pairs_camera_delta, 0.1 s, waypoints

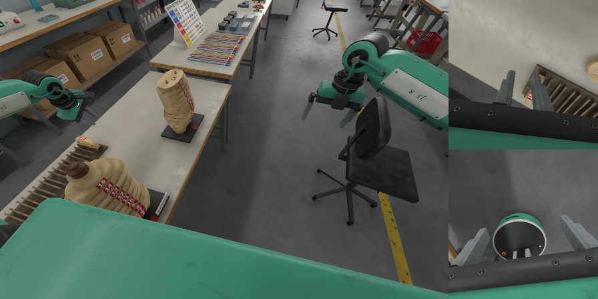R 326 -98 571, 0 60 80, 95 24 -18, 110. L -545 -127 719, -1 32 95, -8 94 -32, 26. Base. Camera 1451, 0 -60 -80

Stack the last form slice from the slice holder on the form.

R: position x=+0 y=+0 z=+0 rotation rx=-0.4 ry=-0.1 rz=-0.3 | L: position x=-50 y=+12 z=+21 rotation rx=-7.6 ry=+5.4 rz=+2.2 | base forward=+0 left=+0 turn_left=+0.0
